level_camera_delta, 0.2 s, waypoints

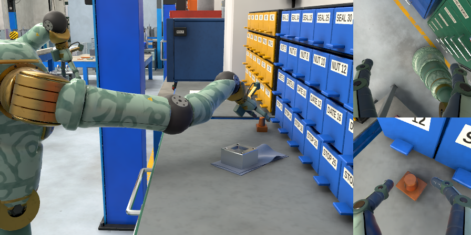R 244 283 1086, 65 64 41, 54 0 -84, 42, tips 0 -27 97, 0 26 97. L -318 182 1164, 15 97 21, 68 5 -73, 83, tips 0 50 96, 0 -49 97. Camera 324, 0 25 97, 100 0 0

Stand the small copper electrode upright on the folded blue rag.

R504511502499500500499t500500500i500500500 L500500500
